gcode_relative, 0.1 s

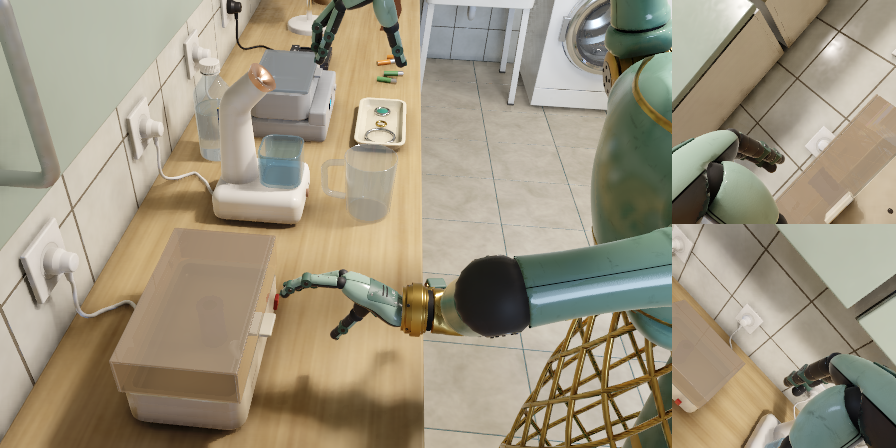R 445 -91 1241, 0 0 -100, 100 0 0, 81, tips 13 -10 103, 18 89 104, 3 90 105. L 480 78 968, 78 0 -62, -62 0 -78, 81, tips 13 10 103, 17 -88 105, 4 -89 106. Camera 407 634 1550, 7 -78 -62, -99 -10 2

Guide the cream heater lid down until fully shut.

T2 G91 G1 X-3.6 Y2.5 Z8.8 A0.1 B1.4 C0.0 S80.6
